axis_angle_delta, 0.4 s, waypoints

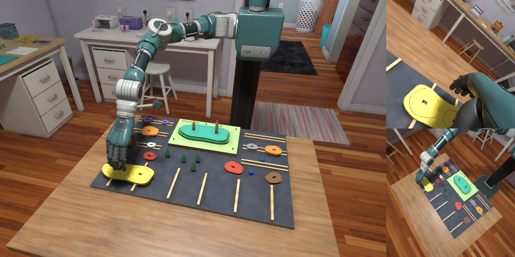R 742 -369 95, 0 0 -100, 100 -2 0, 84, tips 15 -3 124, 21 96 125, 4 96 125, -12 97 121, -27 96 107. Camera 1282 -31 667, -78 -17 -60, -21 98 0

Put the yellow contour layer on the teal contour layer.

position: 0.9 -0.9 -2.1; rotation: 0.02 0.02 -1.00 0.6; gripper: 8.4; thumb: 0.0 0.1 0.0; index: 0.0 0.0 0.0; middle: 0.0 0.1 0.0; ring: 0.0 0.0 0.0; little: 0.0 0.2 -0.1
